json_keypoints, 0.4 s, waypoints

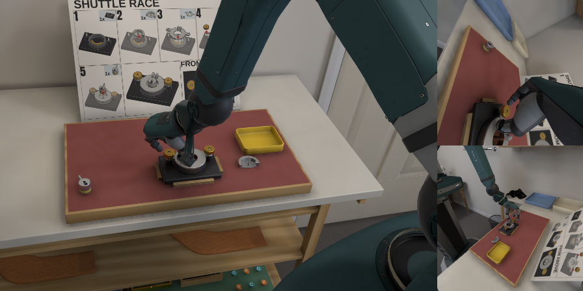R 612 42 77, 19 -32 -93, 86 52 0, 23, tips 15 20 124, 15 72 126, 6 44 72. Base. Camera -46 398 689, 63 -47 -62, -53 -84 9
{"arm": {"points": [589.2, 79.8, 188.6, 594.0, 30.5, 77.2, 630.9, 52.8, 77.3], "thumb": [15.4, 20.0, 124.2], "index": [15.3, 72.3, 125.5], "middle": [6.2, 43.8, 72.0]}, "base": [0.0, 0.0, 0.000]}

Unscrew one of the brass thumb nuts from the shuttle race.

{"arm": {"points": [610.5, 52.8, 197.0, 593.3, 36.0, 77.6, 634.0, 44.1, 77.8], "thumb": [15.8, 21.1, 124.2], "index": [15.2, 72.0, 125.5], "middle": [6.2, 43.9, 74.0]}, "base": [0.1, 0.0, 0.000]}
